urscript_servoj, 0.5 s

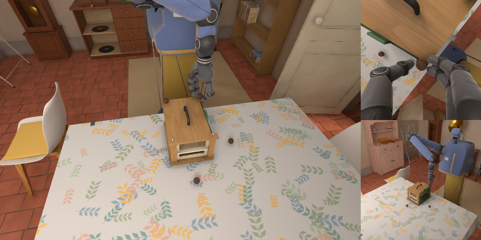R joints 120 19 -121 125 -58 11 -18, 599 -13 199, 0 0 -100, -87 -50 0, 32, tips 0 -28 176, 15 26 178, -15 26 178. Torso joints 670. Base. Camera 1288 -224 785, -67 11 -73, 16 99 0
servoj([2.1008, 0.3288, -2.1047, 2.1901, -1.0168, 0.1979, -0.3072])
rq_move(202)
set_thumb([0.000, -0.028, 0.176])
set_index([0.015, 0.026, 0.178])
set_middle([-0.015, 0.026, 0.178])
set_torso([0.670])
set_base([0.000, 0.000, 0.0000])

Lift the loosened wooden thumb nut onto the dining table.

servoj([2.0540, 0.3555, -2.0482, 2.1871, -1.0812, 0.1860, 0.6363])
set_thumb([0.000, -0.028, 0.177])
set_index([0.015, 0.027, 0.178])
set_middle([-0.015, 0.027, 0.177])
set_torso([0.669])
